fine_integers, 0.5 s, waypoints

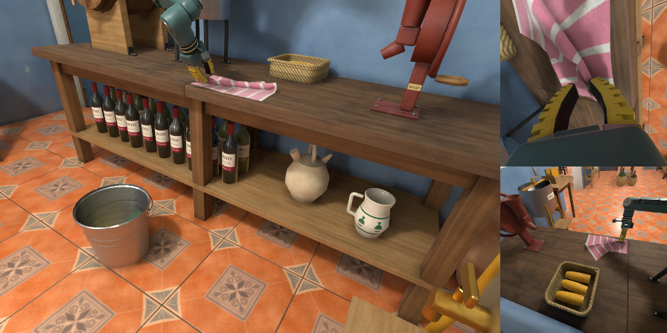R 76 99 729, -29 54 -79, 36 -70 -61, 23. Base. Camera 1064 -292 980, -73 45 -51, 49 87 7
7613,9924,72914,-24280,-5939,2090,2334,0,0,0

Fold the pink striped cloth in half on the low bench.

8194,8909,74266,-24263,-5921,2073,2651,5,3,0
